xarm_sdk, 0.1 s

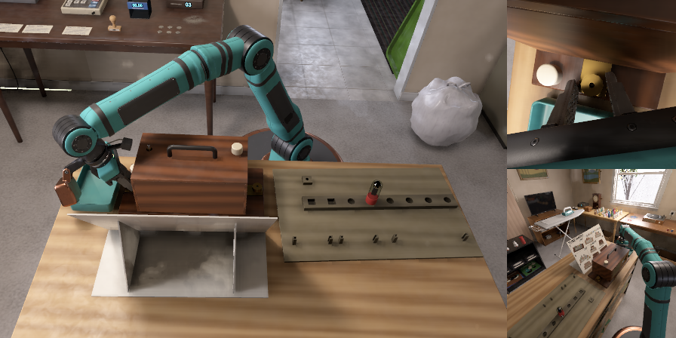R 496 -580 47, -13 43 -89, 96 29 0, 37. Camera 1329 -367 954, -68 11 -72, 11 99 5
arm.set_servo_cartesian([496.0, -579.5, 47.5, -179.8, -26.5, 106.9])
arm.set_gripper_position(287)

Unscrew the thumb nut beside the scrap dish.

arm.set_servo_cartesian([495.1, -578.7, 48.3, -180.1, -27.0, 65.9])
